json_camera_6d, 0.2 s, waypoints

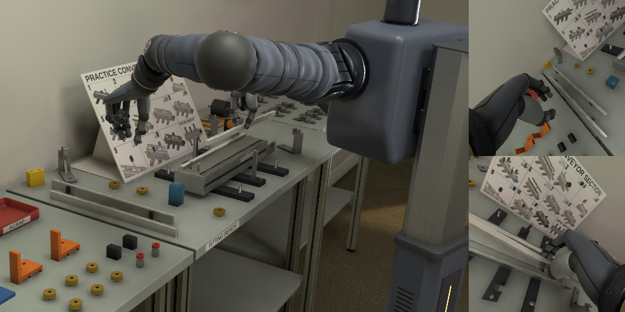R 22 -90 1879, -7 94 33, -83 -24 51, 8, tips 15 34 124, 24 56 126, 6 57 125, -10 42 56, -22 41 51. L -220 -46 1461, -7 94 33, 75 27 -60, 24, tips 15 -27 124, 24 -66 125, 6 -66 126, -10 -40 66, -22 -39 60. Base. Camera 684, 7 -94 -33
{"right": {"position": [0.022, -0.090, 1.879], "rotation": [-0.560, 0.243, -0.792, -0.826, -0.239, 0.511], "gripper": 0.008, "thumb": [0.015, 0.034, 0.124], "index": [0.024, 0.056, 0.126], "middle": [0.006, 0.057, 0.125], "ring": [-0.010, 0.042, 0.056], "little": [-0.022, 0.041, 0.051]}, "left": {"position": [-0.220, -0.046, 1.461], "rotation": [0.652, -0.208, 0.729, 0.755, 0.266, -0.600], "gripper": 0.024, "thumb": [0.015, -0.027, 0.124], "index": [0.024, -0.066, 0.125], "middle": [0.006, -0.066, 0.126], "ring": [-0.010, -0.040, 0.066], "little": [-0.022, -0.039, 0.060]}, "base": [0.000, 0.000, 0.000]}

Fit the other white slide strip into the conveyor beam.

{"right": {"position": [0.008, -0.063, 1.847], "rotation": [-0.486, 0.257, -0.836, -0.872, -0.213, 0.441], "gripper": 0.000, "thumb": [0.016, 0.043, 0.122], "index": [0.023, 0.050, 0.124], "middle": [0.006, 0.053, 0.123], "ring": [-0.010, 0.042, 0.056], "little": [-0.021, 0.042, 0.051]}, "left": {"position": [-0.220, -0.046, 1.461], "rotation": [0.652, -0.208, 0.729, 0.755, 0.266, -0.600], "gripper": 0.024, "thumb": [0.015, -0.027, 0.124], "index": [0.024, -0.066, 0.125], "middle": [0.006, -0.066, 0.126], "ring": [-0.010, -0.040, 0.066], "little": [-0.021, -0.039, 0.060]}, "base": [0.000, 0.000, 0.000]}
